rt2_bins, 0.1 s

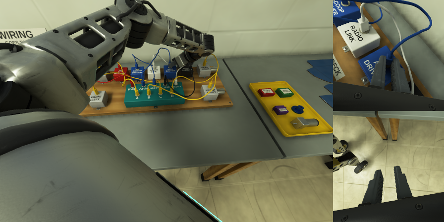R 363 -395 201, 16 25 -95, 84 -54 0, 21. L 586 351 81, 6 74 -67, 100 -8 0, 11. Base. Head 35 53. Camera 101 43 449, 49 34 -80, 58 -82 0

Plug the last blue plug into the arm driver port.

0 128 128 128 128 128 128 206 128 128 128 128 128 128 255 128 128 128 128 128
